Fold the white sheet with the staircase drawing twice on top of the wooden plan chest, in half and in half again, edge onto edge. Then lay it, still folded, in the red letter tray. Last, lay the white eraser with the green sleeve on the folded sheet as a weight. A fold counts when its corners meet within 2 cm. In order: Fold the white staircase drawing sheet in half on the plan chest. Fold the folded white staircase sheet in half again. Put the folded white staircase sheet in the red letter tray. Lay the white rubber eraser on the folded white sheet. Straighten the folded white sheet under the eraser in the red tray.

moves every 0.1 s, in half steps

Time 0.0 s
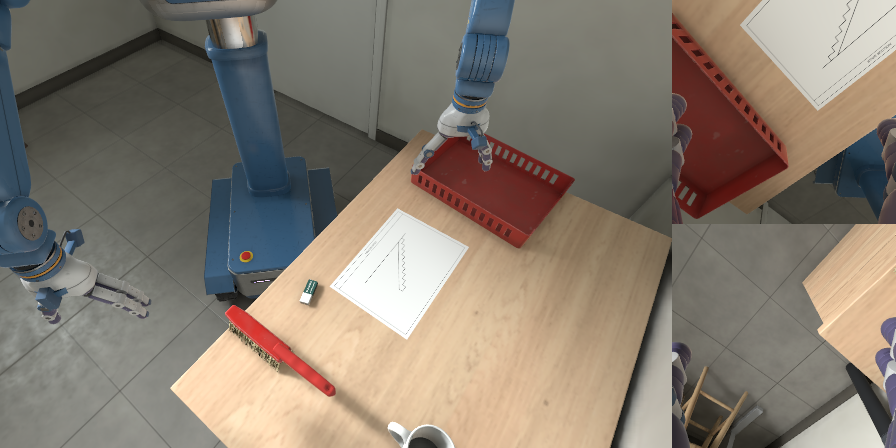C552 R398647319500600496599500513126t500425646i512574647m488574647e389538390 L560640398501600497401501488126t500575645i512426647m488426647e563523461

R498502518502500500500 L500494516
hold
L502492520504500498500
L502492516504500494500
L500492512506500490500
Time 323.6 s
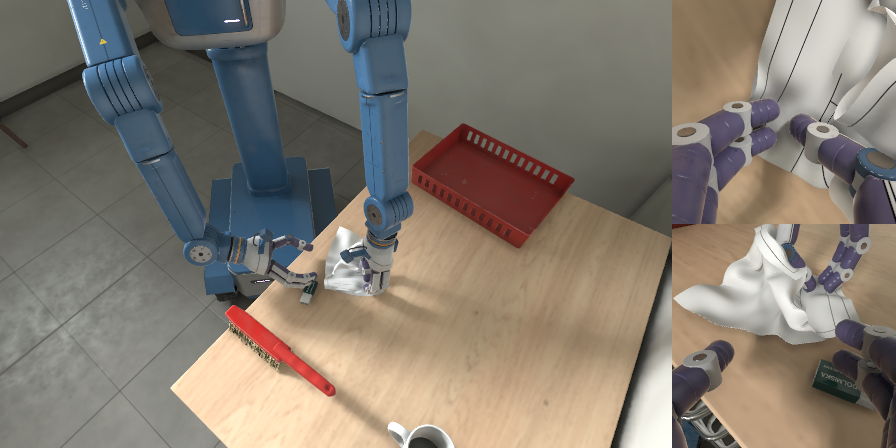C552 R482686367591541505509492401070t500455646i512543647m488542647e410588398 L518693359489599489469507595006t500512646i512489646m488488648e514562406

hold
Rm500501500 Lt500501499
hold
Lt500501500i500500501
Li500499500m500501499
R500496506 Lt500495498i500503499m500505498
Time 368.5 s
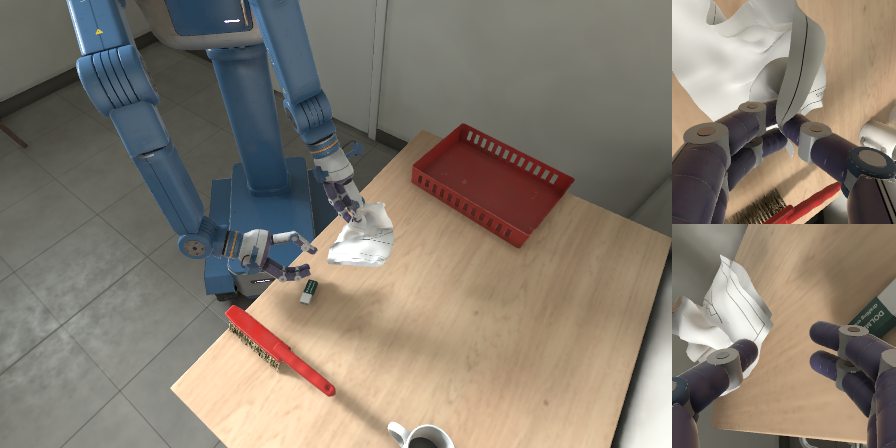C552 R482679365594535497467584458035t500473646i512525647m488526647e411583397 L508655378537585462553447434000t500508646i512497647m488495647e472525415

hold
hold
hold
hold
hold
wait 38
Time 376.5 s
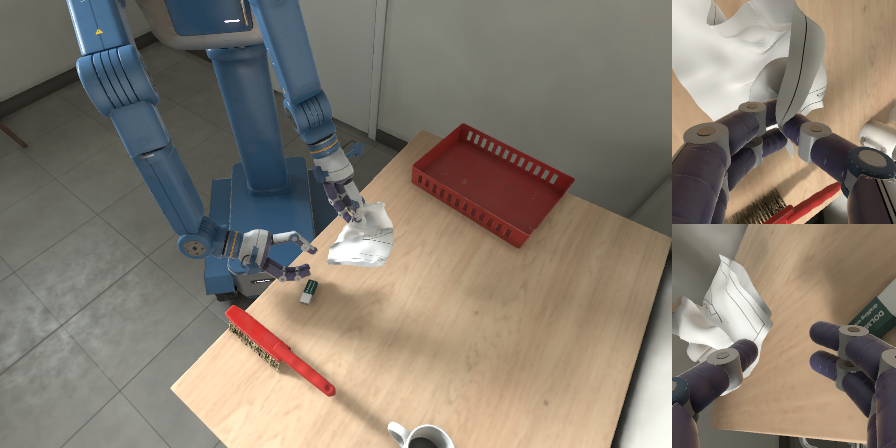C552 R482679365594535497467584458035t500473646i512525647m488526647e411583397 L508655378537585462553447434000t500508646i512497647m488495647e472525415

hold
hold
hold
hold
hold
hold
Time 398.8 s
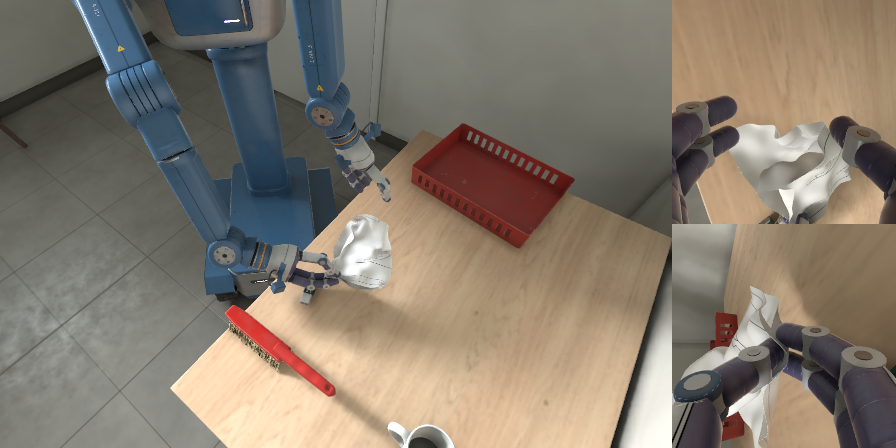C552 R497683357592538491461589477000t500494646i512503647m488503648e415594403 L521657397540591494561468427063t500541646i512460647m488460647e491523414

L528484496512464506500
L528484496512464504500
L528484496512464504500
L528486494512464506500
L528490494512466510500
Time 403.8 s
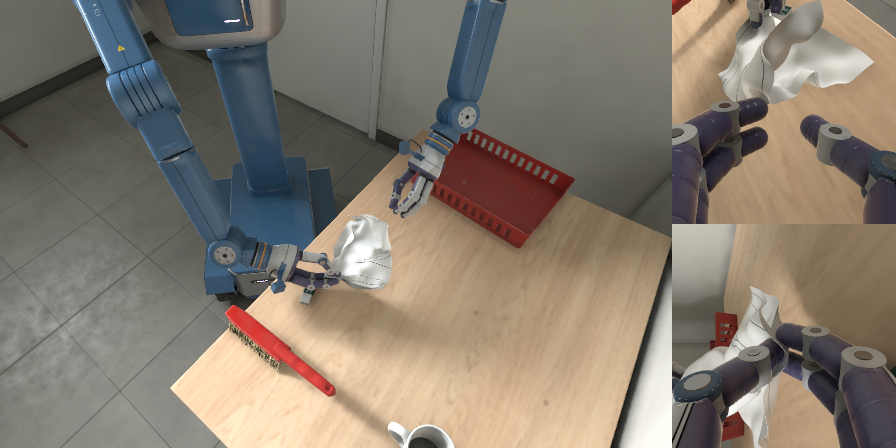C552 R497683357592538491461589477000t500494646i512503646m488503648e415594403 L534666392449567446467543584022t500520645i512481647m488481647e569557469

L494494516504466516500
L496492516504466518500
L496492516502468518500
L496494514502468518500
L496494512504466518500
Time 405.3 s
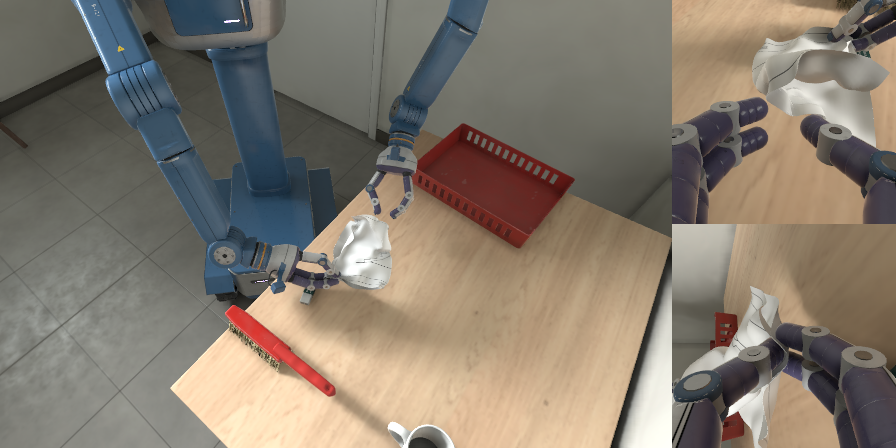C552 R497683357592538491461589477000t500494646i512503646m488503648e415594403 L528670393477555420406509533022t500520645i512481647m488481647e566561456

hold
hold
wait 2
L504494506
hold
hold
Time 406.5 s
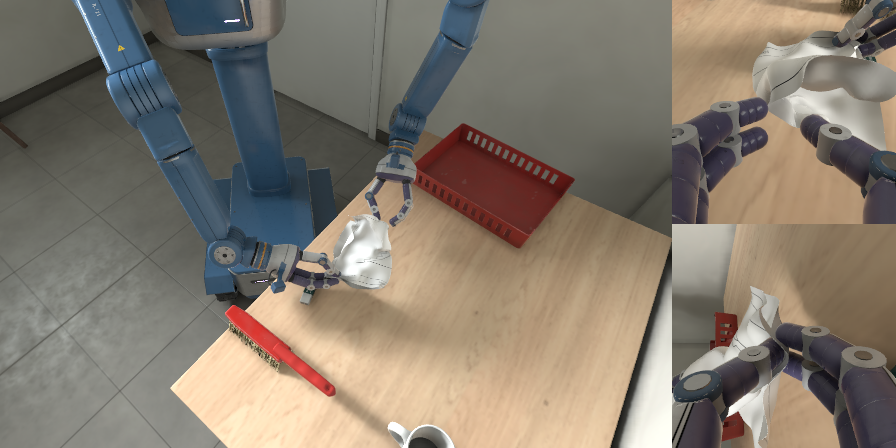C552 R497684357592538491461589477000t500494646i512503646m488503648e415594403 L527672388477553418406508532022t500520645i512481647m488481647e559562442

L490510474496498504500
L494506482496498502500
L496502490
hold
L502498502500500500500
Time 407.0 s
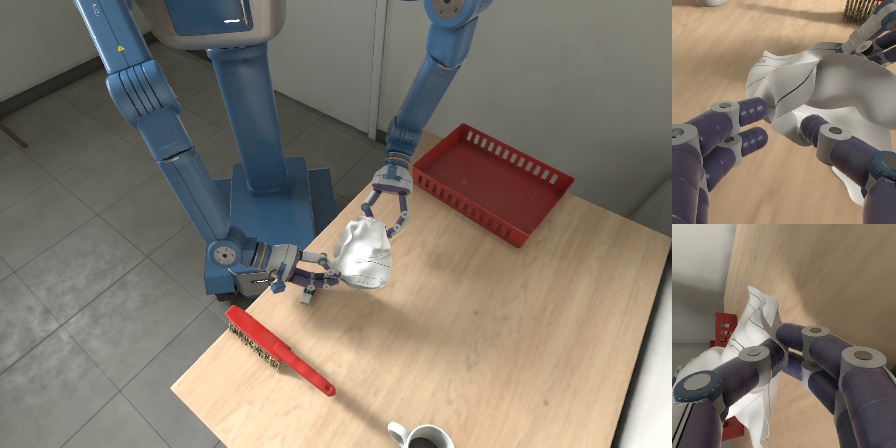C552 R497683357592538491461589477000t500494646i512503646m488503648e415594403 L525674382476550417405507531022t500520645i512481647m488481647e552565432

L502498504
hold
hold
hold
hold
L502498506
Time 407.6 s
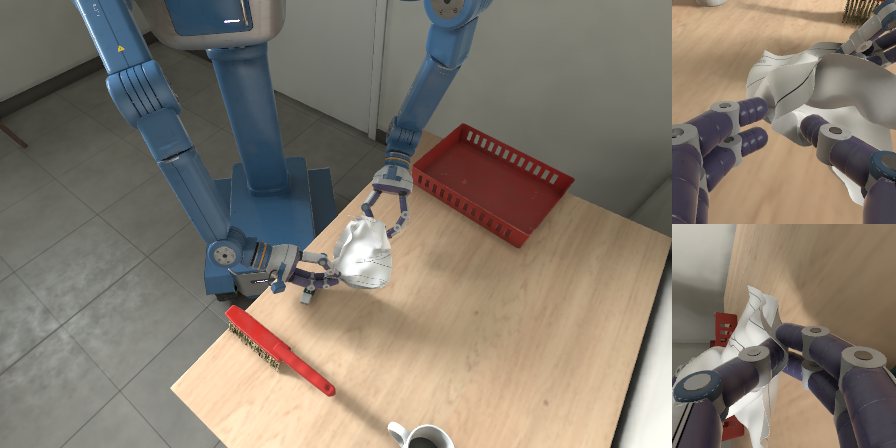C552 R497683357592538491461589477000t500494646i512503646m488503648e415594403 L525674382476550417405507531022t500520645i512481647m488481647e552565432

hold
hold
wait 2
Lt500495500i500506500m500506500
hold
Lt500495500i500506500m500506500
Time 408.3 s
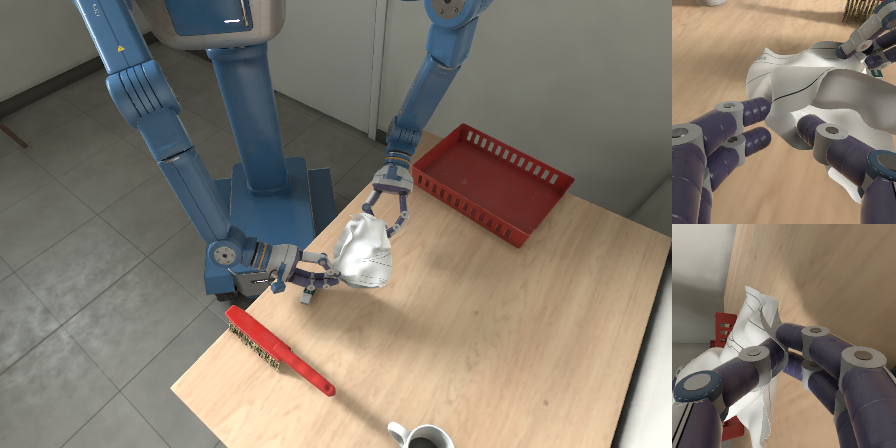C552 R497683357592538491461589477000t500494646i512503646m488503648e415594403 L526675383476550417405507531017t500518645i512483647m488484647e552565432

Lt500495500i500506500m500506500
Lt500495500i500506500m500506500
Lt500495500i500506499m500506499
Lt500495500i500507499m500506500
Lt500494500i500507499m500506500
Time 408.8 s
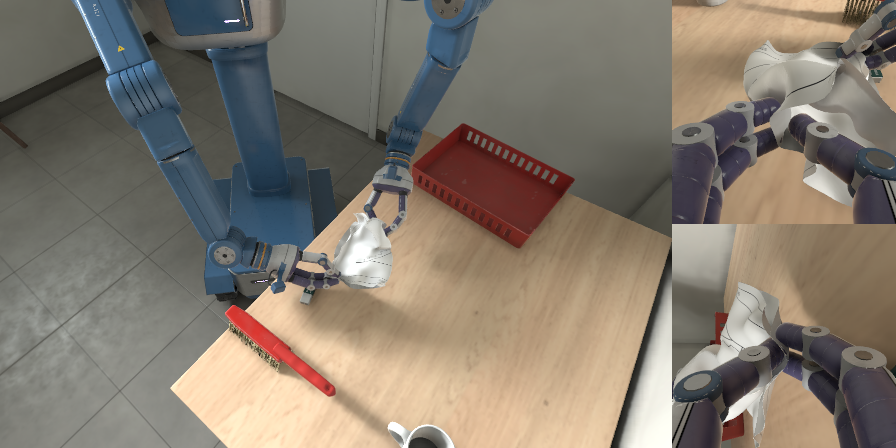C552 R497683357592538491461589477000t500494646i512503646m488503648e415594403 L526675383476550417405507531004t500512646i512490647m488492647e552565432

Lt500498499i500507499m500506499
Lt500497499i500504499
Lt500490496i500508497m500508497
Lt500484493i500512494m500510495
Lt500481491i500515493m500513494
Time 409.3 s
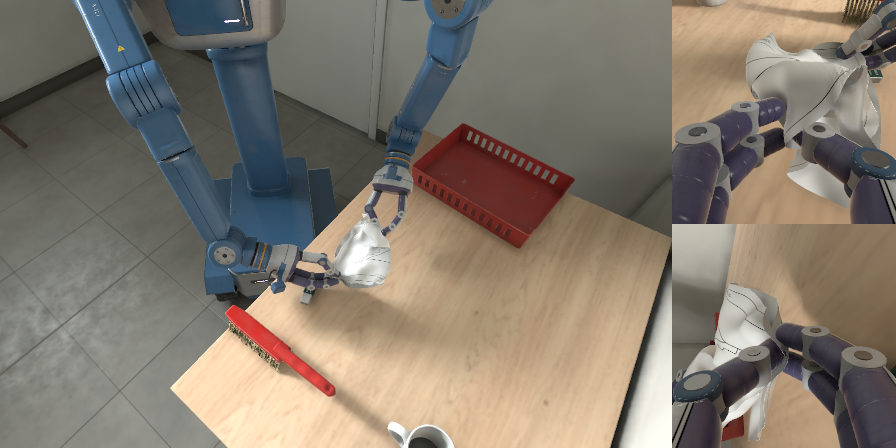C552 R497683357592538491461589477000t500494646i512503646m488503648e415594403 L526674383476550417405506531000t500510646i512493648m488496647e552565432

Lm500513494
Lm500512494
hold
hold
hold
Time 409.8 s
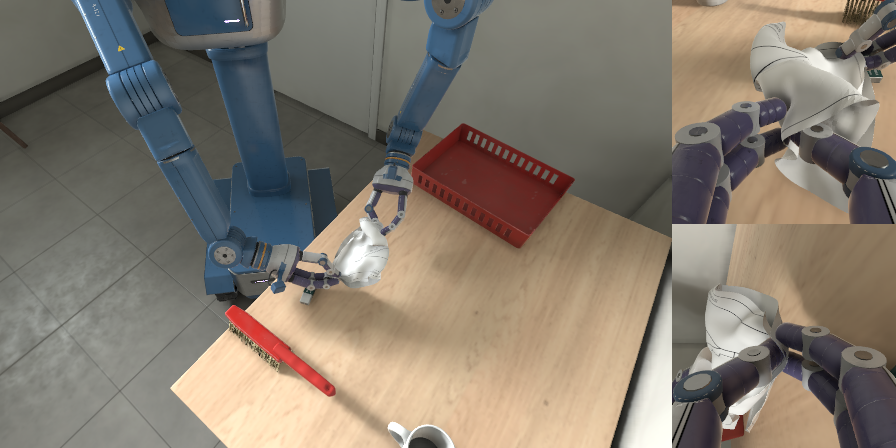C552 R497683357592538491461589477000t500494646i512503646m488503648e415594403 L526674383476550417405506531000t500508646i512493647m488497647e552565432

hold
hold
L506502510500504500500
L512506518500506502500
L516510522500506502500
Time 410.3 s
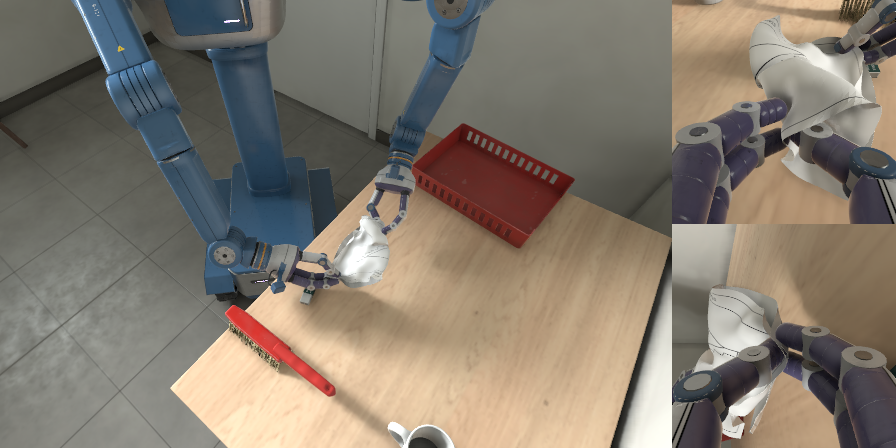C552 R497683357592538491461589477000t500494646i512503646m488503648e415594403 L527676384473549417406506534000t500508646i512494647m488497647e554566434

L516510524500506502500
L514508522502508500500
L514508522502508500500
L514508522500506502500
L514508522500506502500
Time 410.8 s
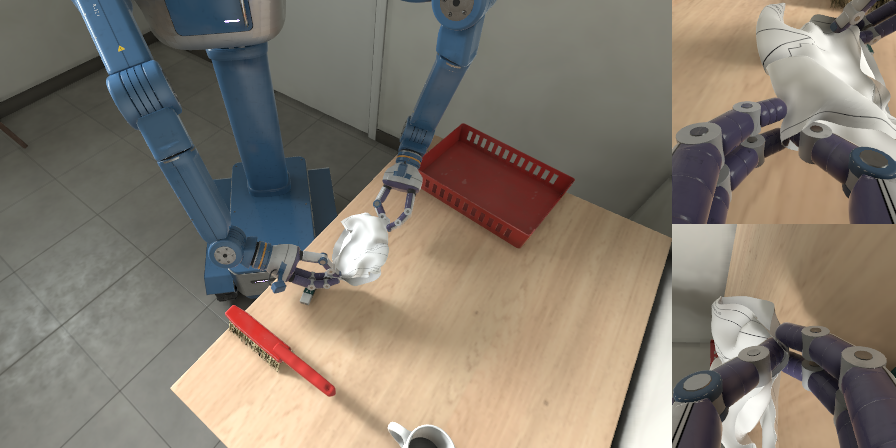C552 R497683358592538492462589477000t500493646i512503646m488503648e416594403 L530679389468549419408504539000t500508646i512494647m488497647e557569438

L514508520500506500500
L512506520502506500500
L510502516
Lm500512494
hold
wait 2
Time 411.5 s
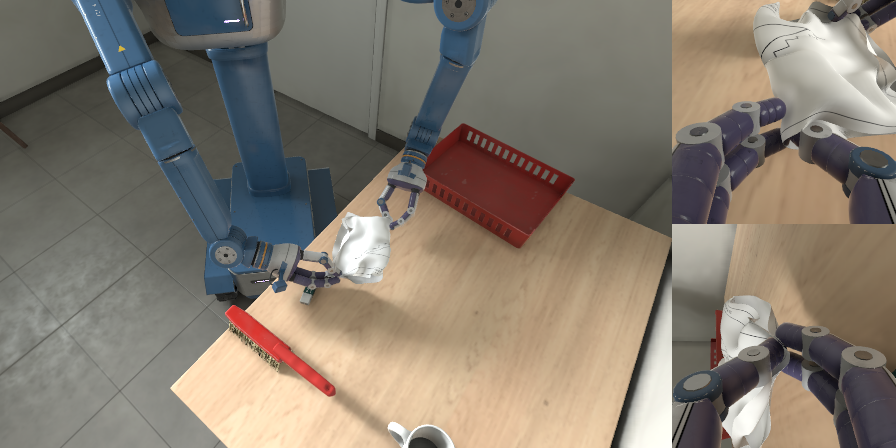C552 R497683358592537492462589477000t500493646i512503647m488503647e416594403 L532680391465550421409503542000t500508646i512493648m488497647e558570441

L504498510
L506500512
L508500512
L506500512
L506498510500500500500
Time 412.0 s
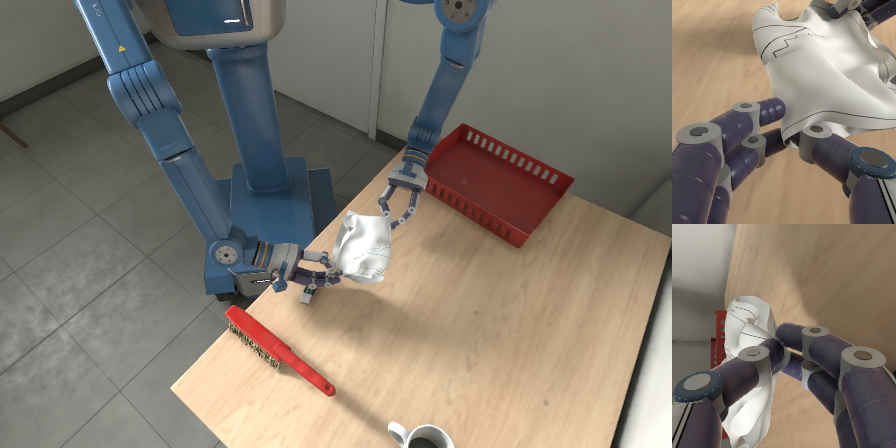C552 R497683358592537492462589477000t500493646i512503647m488503647e416594404 L533681392465550421410503542000t500508646i512493648m488498646e559570441

hold
hold
hold
hold
hold
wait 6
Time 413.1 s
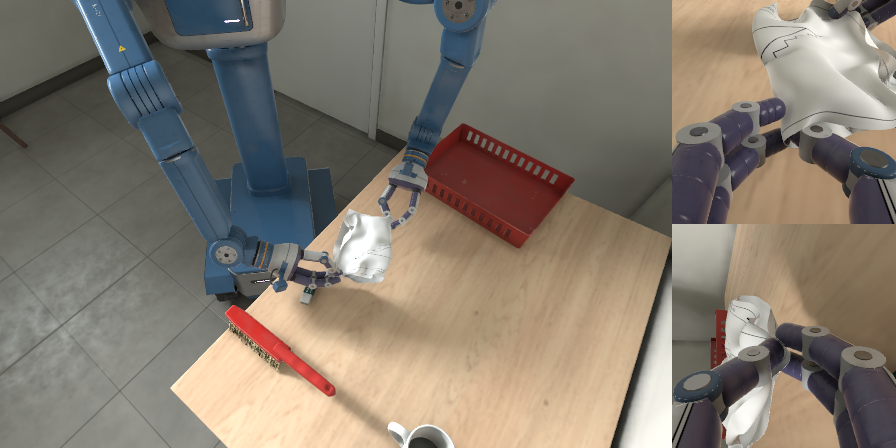C552 R497683358592537492462589477000t500493646i512503647m488503647e416594404 L533681392465550421410503543000t500508646i512493648m488498646e559570441

hold
hold
hold
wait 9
L498500502
L492502496
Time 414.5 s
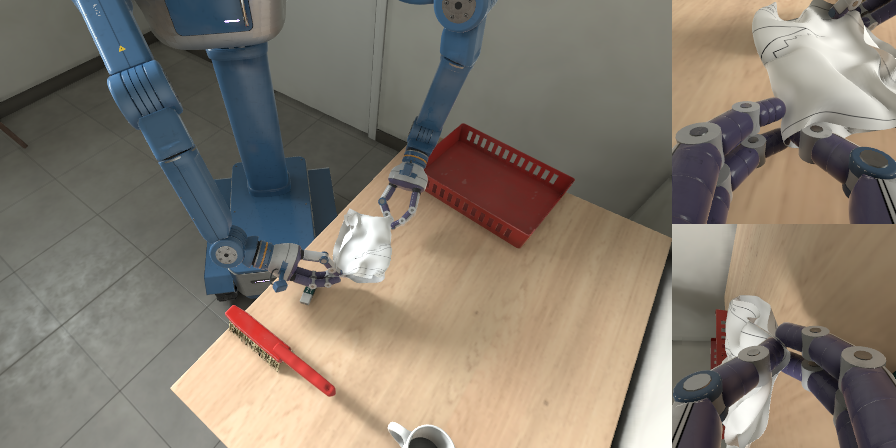C552 R497683358592537492462589477000t500493646i512503647m488503647e416594404 L533681392465550421410503542000t500508646i512493648m488498646e558571440

L490500492
L490500492
L494500496
hold
hold
hold
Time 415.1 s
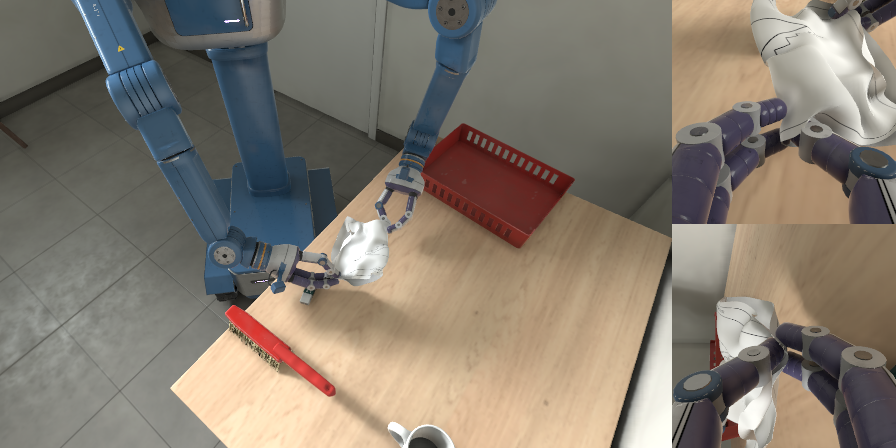C552 R497683357592538491461589477000t500493646i512503647m488503648e415594403 L531682390465550421409503542000t500508646i512494647m488497646e556571437

Lt500486493i500512494m500510495
Lt500495497i500503497m500501498
Lt500505499i500494499m500490500
Lt500509500i500491499m500487500
Lt500510500i500490500m500487500
Lt500506501i500494501m500493501
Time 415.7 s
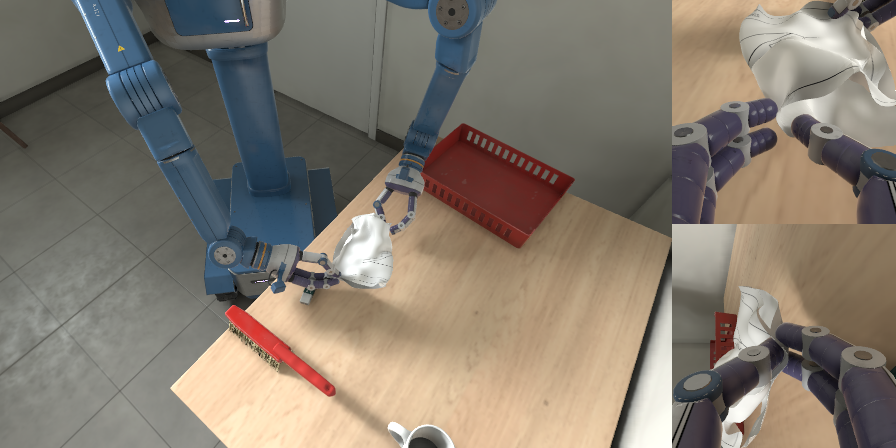C552 R497683357592538491461589477000t500493646i512503647m488503648e415594403 L531682390465550421410503542012t500515645i512486646m488486646e556571437

hold
Li500500501
Lt500499500i500501500m500501500
hold
hold
hold
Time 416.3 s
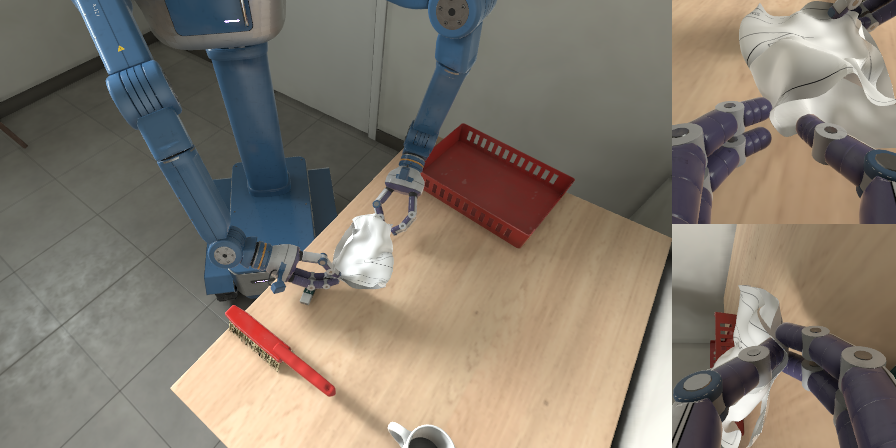C552 R497683357592538491461589477000t500493646i512503647m488503648e415594403 L531682390465550421410503542016t500517646i512484647m488484647e556571437

L502490514500502498500
L506484528
L511480538502502496500
L513480540502502496500
L511480536502502496500
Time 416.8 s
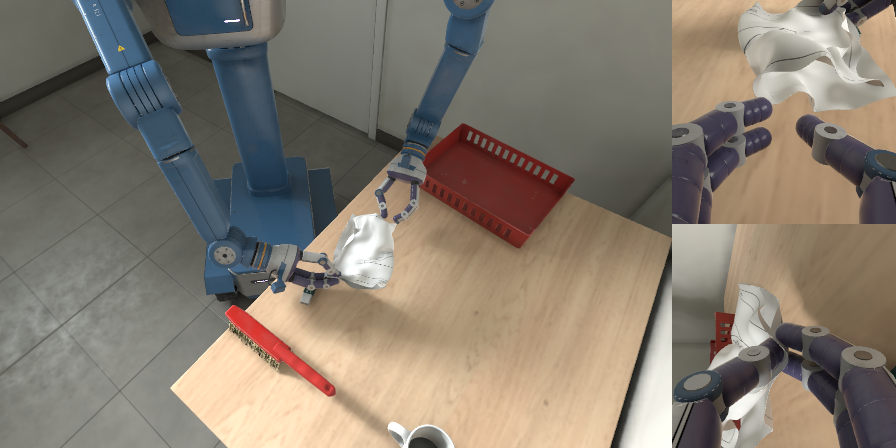C552 R497683357592538491461589477000t500493646i512503647m488503648e415594403 L533678397465552422410506544016t500517646i512484647m488484647e562568447

L508482530502502496500
L504488520
hold
hold
hold
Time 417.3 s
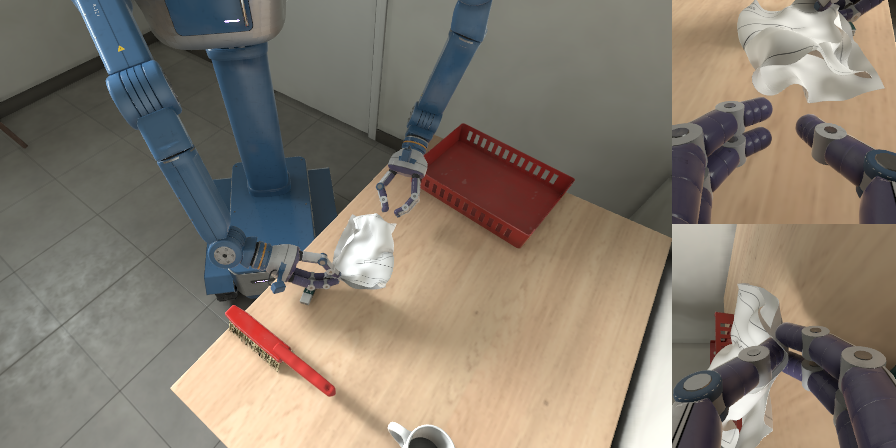C552 R497684357592538491461589477000t500493646i512503647m488503648e415594403 L533677400465553422411506544016t500517646i512484647m488484647e566566456

hold
hold
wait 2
L498494506506492512500t500512500i500489500m500489500
L494494506512484524500t500514500i500486500m500486500
L492494508516480530500
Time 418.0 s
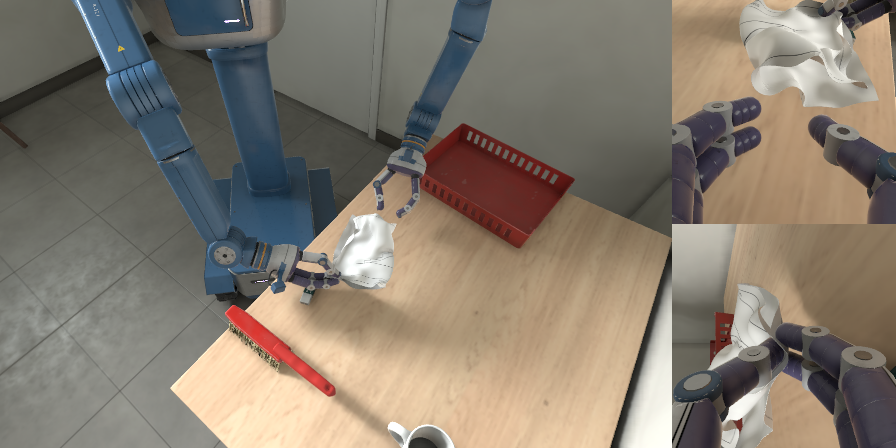C552 R497683357592538491461589477000t500493646i512503647m488503648e415594403 L532676400465553423408494538036t500528646i512474647m488474647e566566456

L492494508517480532500
L494494508516482530500
L492494506516482530500
L492494506516480530500
L492494508514482530500
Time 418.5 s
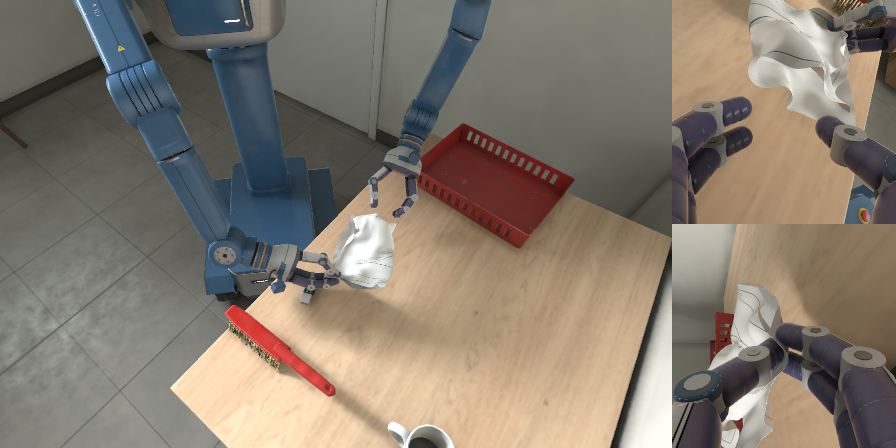C552 R497683357592538491461589477000t500493646i512503647m488503648e415594403 L529676401464554424409463518043t500531646i512470647m488470647e566565457

L492494508514482530500
L492496508516482530500
L492496508516482530500
L492494508514480530500
L492494506514480530500
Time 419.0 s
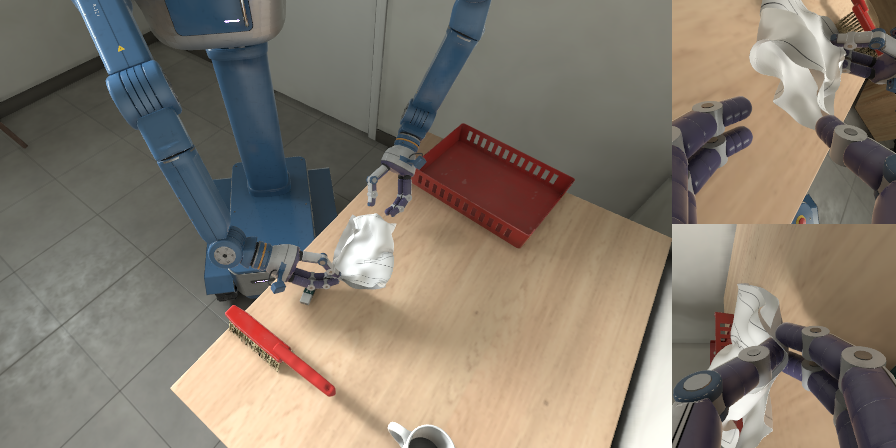C552 R497683357592538491461589477000t500493646i512503647m488503648e415594403 L527676402462554425422438495044t500531646i512470647m488470647e566565456

L492494506516482530500
L492494508516482530500
L492494508516482530500
L492494508514482530500
L492494506514482530500
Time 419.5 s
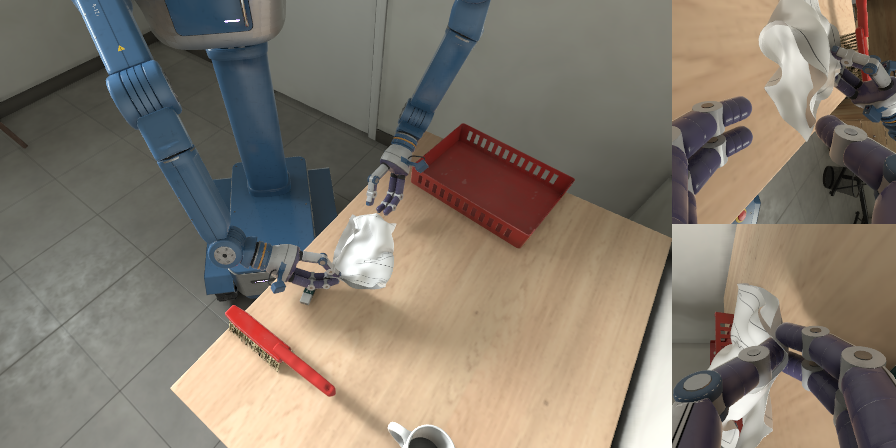C552 R497683357592538491461589477000t500493646i512503647m488503648e415594403 L524675402459554426444421474044t500531646i512470647m488470647e566565456

L492496508516480530500
L492496508516480530500
L492494508516482530500
L494494506514484528500
L496496506508488516500
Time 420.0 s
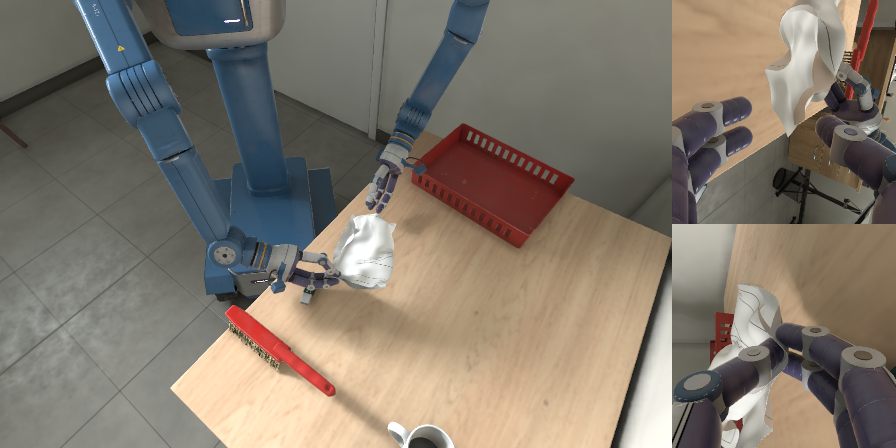C552 R497683357592538491461589477000t500493646i512503647m488503648e415594403 L522675403457553427472415455044t500531646i512470647m488470647e565566454

hold
L502496506500500500500
hold
L502496504
hold
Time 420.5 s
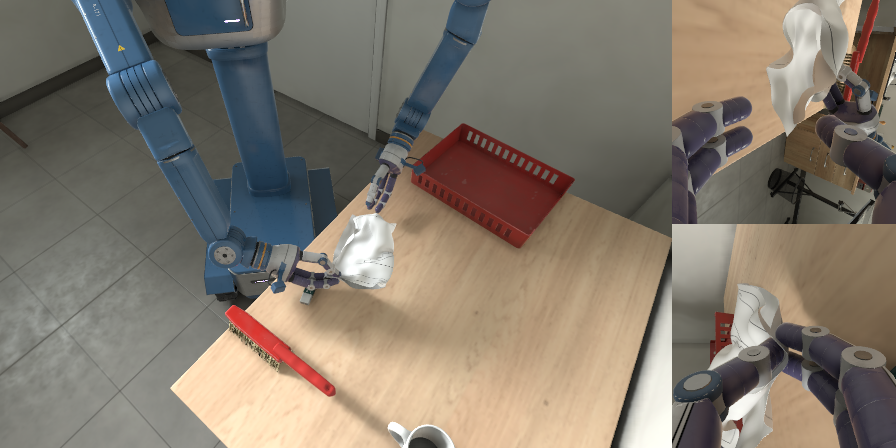C552 R497683357592538491461589477000t500493646i512503647m488503648e415594403 L521675403458553426473415455044t500531646i512470647m488470647e565566454

L500498502t500506500i500495500m500495500
L498504490t500507500i500493500m500493500
L494512478
L488518470
L483516468
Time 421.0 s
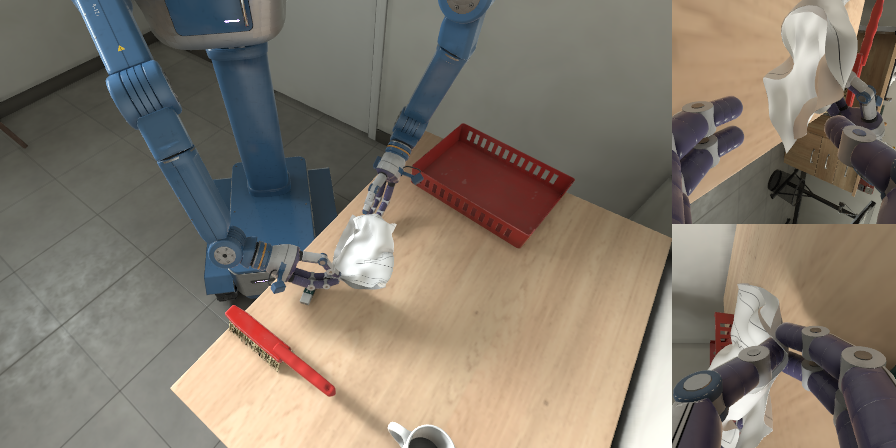C552 R497684357592538491461589477000t500493646i512503647m488503648e415594403 L519679397457553426473415455056t500537646i512464647m488464647e560568443

L481512468500498500500
L484508470
L486506474500498500500
L490504482
L494502492500498500500
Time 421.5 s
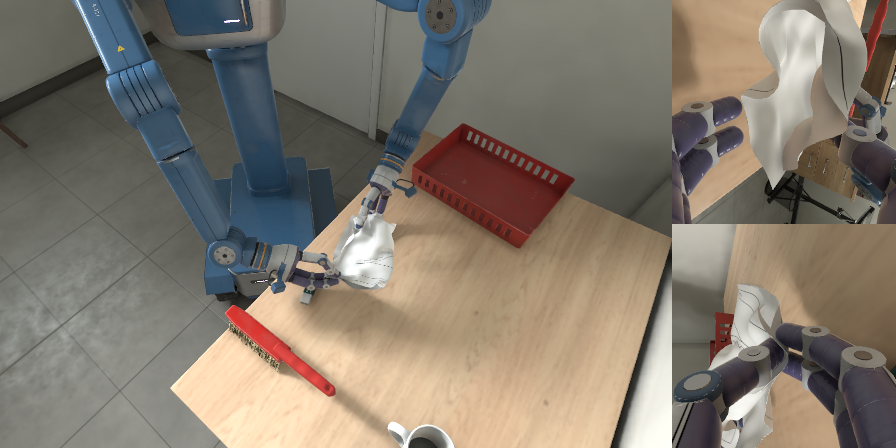C552 R497683357592538491461589477000t500493646i512503647m488503648e415594403 L516681390458552426474415454057t500538646i512463647m488463647e551570430

hold
hold
hold
hold
Lt500495500i500505500m500505500
hold
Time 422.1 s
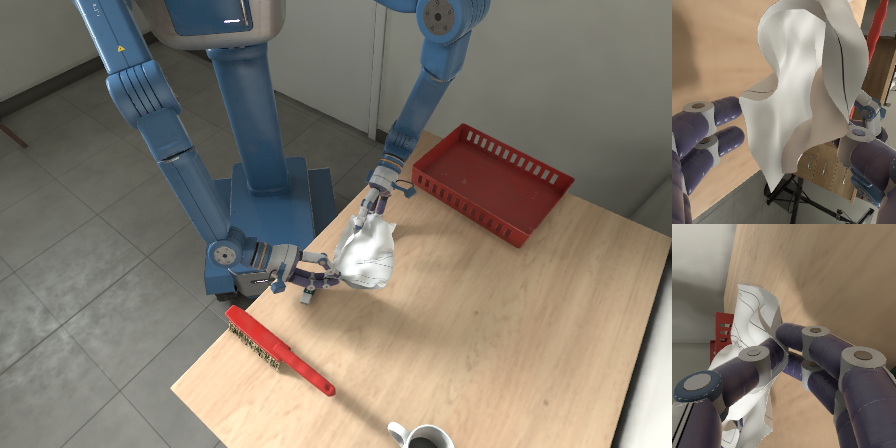C552 R497683357592538491461589477000t500493646i512503647m488503648e415594403 L515681390458552426474415454053t500535646i512465647m488465647e550570429

Lt500495500i500505500m500505500
Lt500495500i500506500m500505500
Lt500495500i500506500m500506500
Lt500495500i500506500m500506500
Lt500495500i500506500m500506500
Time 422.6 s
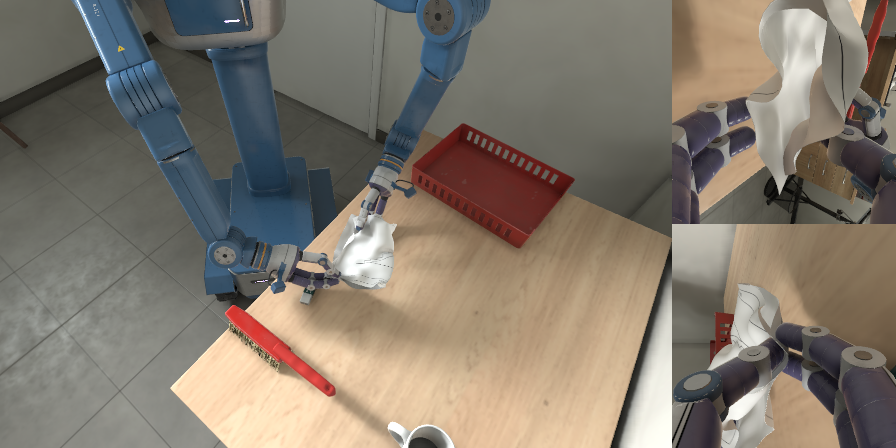C552 R497683357592538491461589477000t500493646i512503647m488503648e415594403 L515681390458552426474415454037t500528646i512474647m488473647e550570429

Lt500494500i500506500m500506500
Lt500494500i500506500m500506500
Lt500494500i500506500m500506500
Lt500494500i500506500m500506500
Lt500494500i500506500m500506500
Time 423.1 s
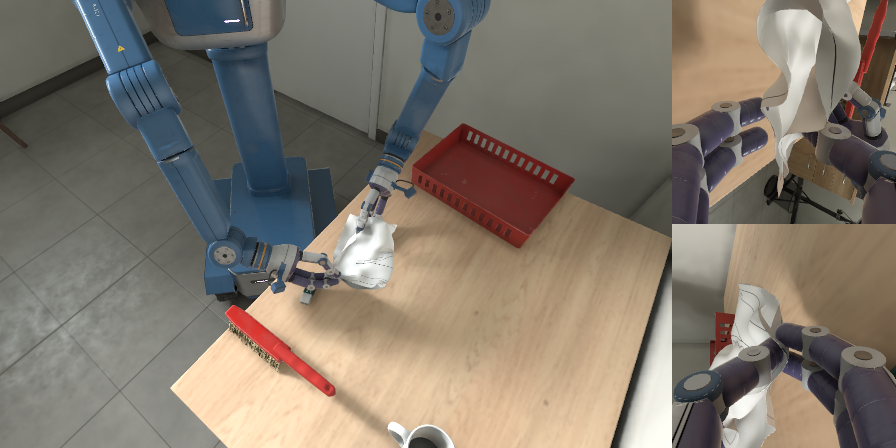C552 R497683357592538491461589477000t500493646i512503647m488503648e415594403 L515681390458552426474415454020t500519646i512482647m488482647e550570429

Lt500494500i500506500m500506500
Lt500494500i500506500m500506500
Lt500494500i500506500m500506500
Lt500494500i500506500m500506500
Lt500494499i500507499m500506499
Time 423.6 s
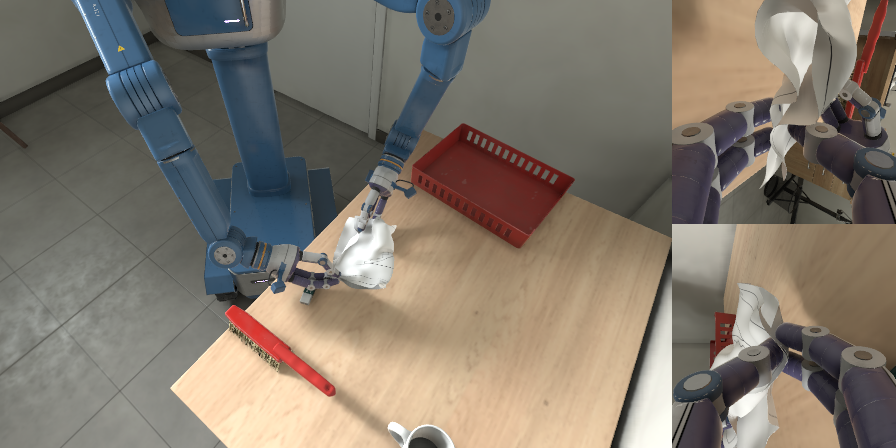C552 R497683357592538491461589477000t500493646i512503647m488503648e415594403 L515681390458552426474415454003t500511646i512490647m488491647e550570429

Lt500494499i500507499m500506499
Lt500494500i500506500m500506500
Lt500496500i500506500
Lt500499499i500507499m500507499
Lt500493497i500507497m500506497
Lt500487495i500509496m500509496
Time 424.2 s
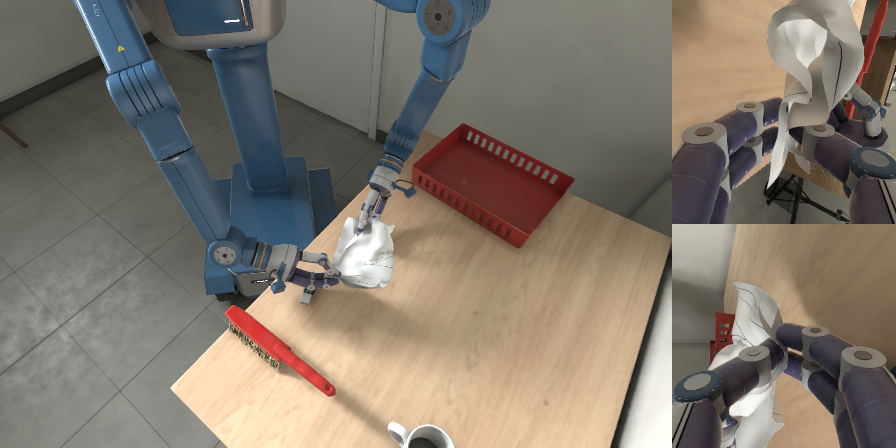C552 R497683357592538491461589477000t500493646i512503647m488503648e415594403 L515681390458552426474415454000t500511647i512495648m488494648e550570429

Lt500483493i500511494m500511495
hold
Li500512494
hold
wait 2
Lt500488494i500509495m500509495
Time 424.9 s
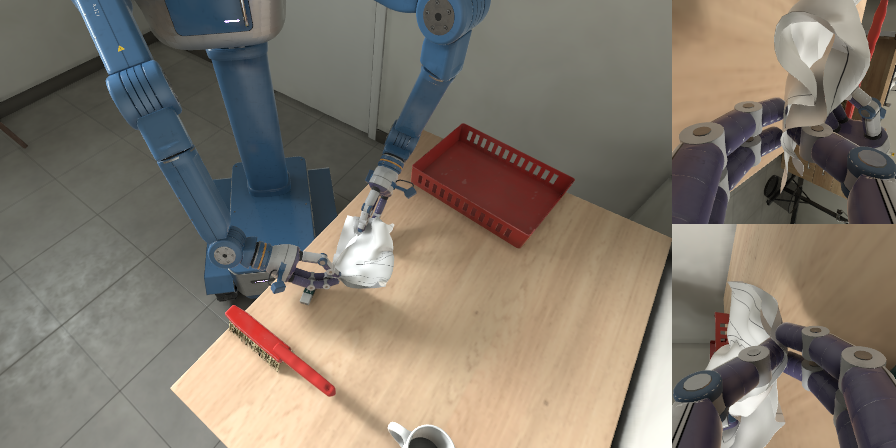C552 R497683357592538491461589477000t500493646i512503647m488503648e415594403 L515681390458552426474415454000t500509647i512494648m488493648e550570429

Lt500502497i500495498m500496498
Lt500517499i500480499m500481499
Lt500523499i500478499m500478499
Lt500520500i500480500m500480500
Lt500510500
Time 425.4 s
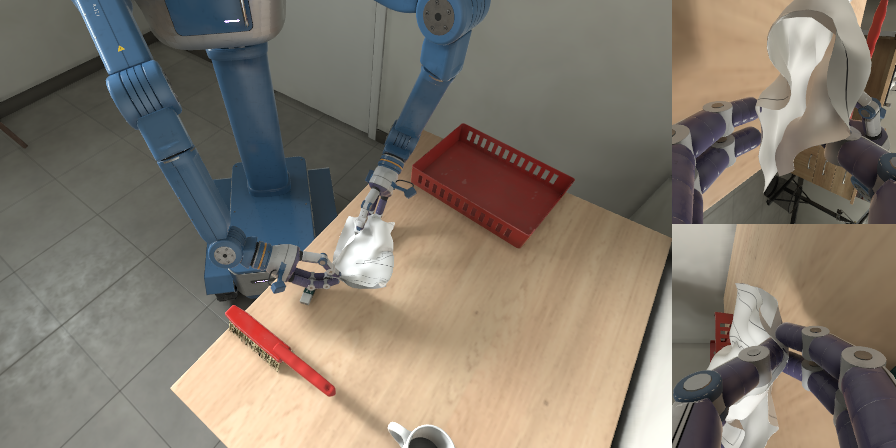C552 R497683357592538491461589477000t500493646i512503647m488503648e415594403 L515681390458552426474415454038t500529645i512474646m488474647e550570429

Lt500503500
hold
hold
hold
hold
L504496504506494508500
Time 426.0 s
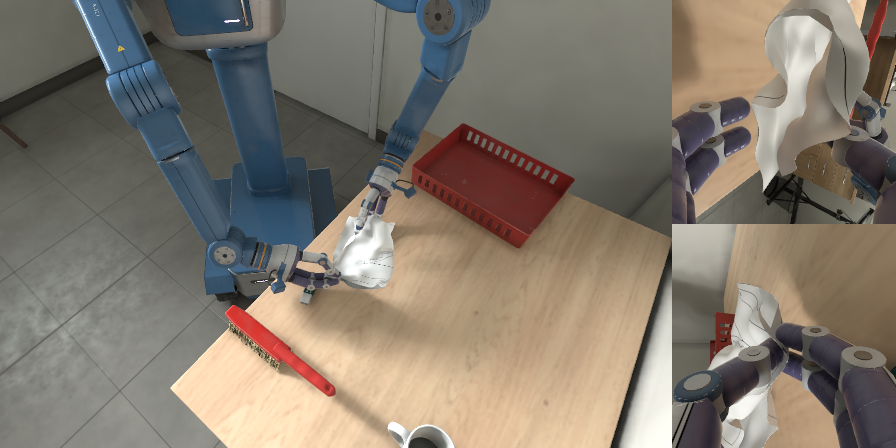C552 R497683357592538491461589477000t500493646i512503647m488503648e415594403 L515681390458552426475415454046t500532645i512469646m488469647e550570429

L504494504512486516500
L504494504514484520500
L504494504514484520500
L506494504514484520500
L506494502514484520500
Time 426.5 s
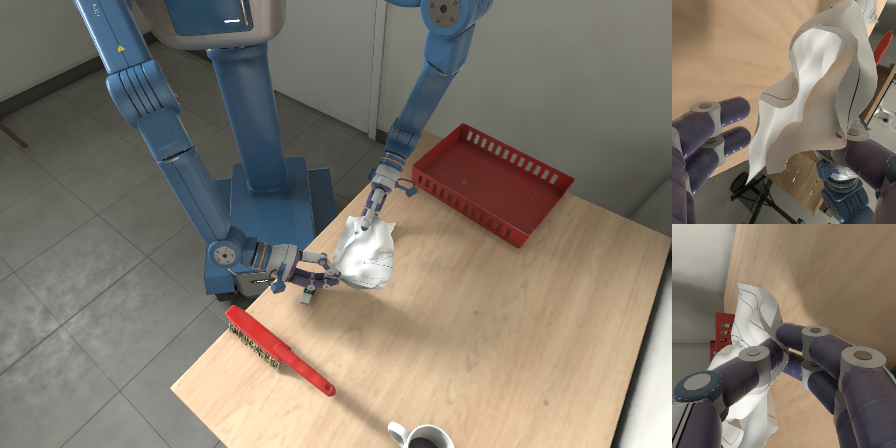C552 R497683357592538491461589477000t500493646i512503647m488503648e415594403 L517680390460555427498419441046t500532645i512469646m488469647e551568431

L504494504514486520500
L504494504512486520500
L504496504508490512500
hold
hold
Lt500495500i500505500m500505500
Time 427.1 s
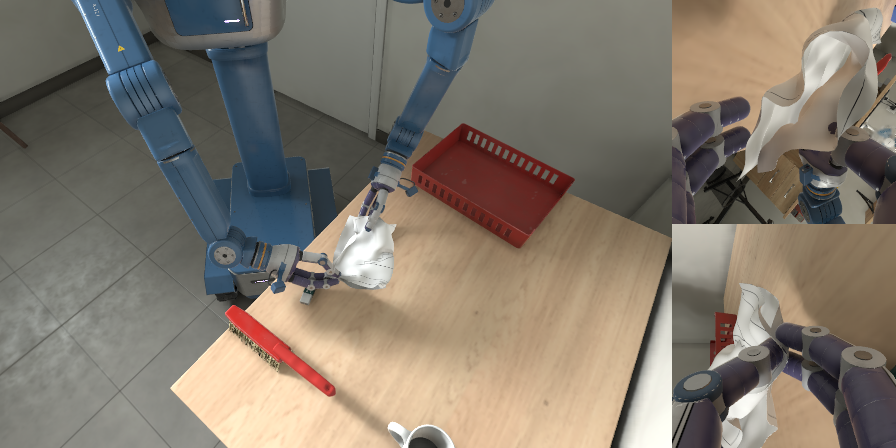C552 R497683357592538491461589477000t500493646i512503647m488503648e415594403 L517680390460556427512425435046t500532645i512469646m488469647e553567432

hold
Lt500495500i500505500m500505500
Lt500495500i500505500m500505500
Lt500495500i500505500m500505500
Lt500495500i500505500m500505500
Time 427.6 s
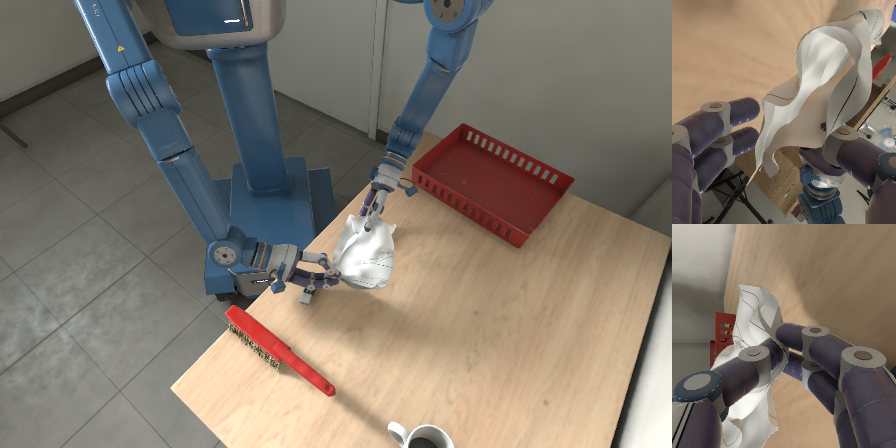C552 R497683357592538491461589477000t500493646i512503647m488503648e415594403 L517680390460556427512425435031t500524645i512476646m488476647e553567432

Lt500495500i500505500m500505500
Lt500495500i500505500m500505500
Lt500495500i500505500m500505500
Lt500495500i500505500m500505500
Lt500495500i500505500m500505500
